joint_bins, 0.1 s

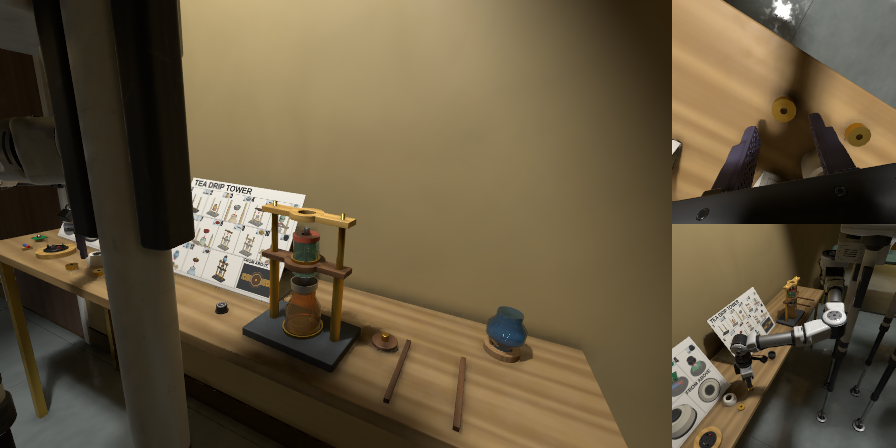R joints -101 82 98 83 97 81 -18, 531 496 66, 0 0 -100, -57 82 0, 49. Torso joints 663. Base. Camera -72 -369 432, 92 26 -28, 29 -96 6

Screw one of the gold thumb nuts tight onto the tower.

128 128 128 128 128 128 128 113 128 128 128 128
